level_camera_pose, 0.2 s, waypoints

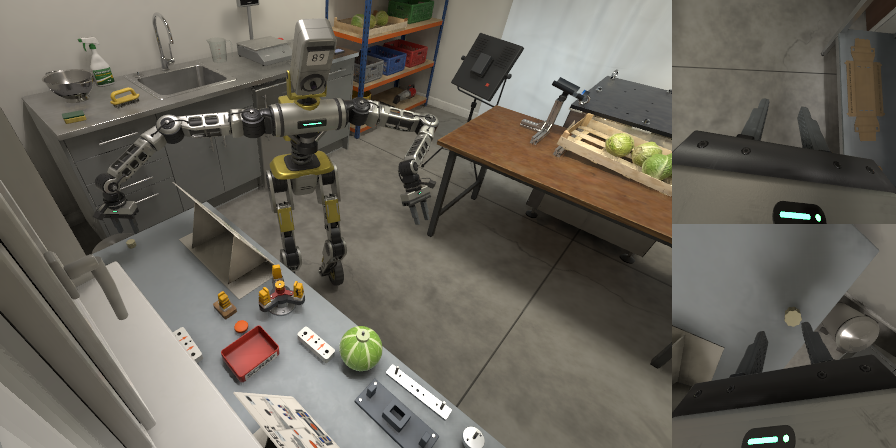R -752 951 1038, 1 100 -1, -100 1 1, 48. L 375 905 1101, 33 82 -47, -82 0 -57, 41. Base. Camera 1041, 3 65 76, 100 -4 0
R312738510501600499400501501048 L594726525533582453418500443041 B500500500

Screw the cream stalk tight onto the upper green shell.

R310743510500600500400500502048
